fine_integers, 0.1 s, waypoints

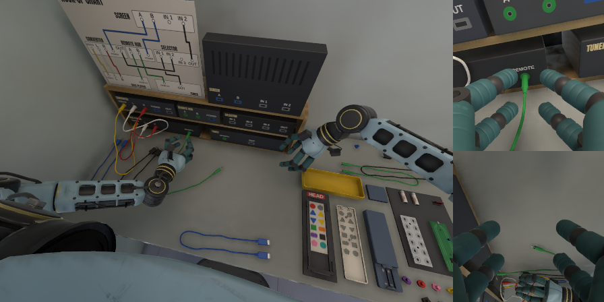R 501 -70 916, -7 50 -87, -99 -13 0, 50, tips 18 -33 131, 19 33 131, -19 33 131, -19 -33 131. L 477 300 880, 97 10 -22, 6 -98 -20, 19, tips 19 18 131, 19 -18 131, -19 -18 131, -19 18 131. Base. Head 17 54. Camera 123 22 1422, 55 17 -81, 29 -96 0
50063,-6988,91610,-20653,18052,5565,5011,1826,-3333,13095,1857,3298,13109,-1857,3291,13119,-1857,-3264,13117,47721,29974,88006,-23161,1144,-18228,1938,1853,1794,13095,1857,-1764,13115,-1857,-1808,13121,-1857,1808,13100,0,0,0,2977,9505

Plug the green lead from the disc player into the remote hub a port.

50026,-6991,91599,-20736,17963,5658,5021,1825,-3281,13116,1857,3335,13113,-1857,3288,13127,-1857,-3299,13120,44965,26748,88254,-24583,3000,-18881,1748,1853,1693,13095,1857,-1564,13116,-1857,-1609,13122,-1857,1707,13100,-8,-3,1,2887,9491
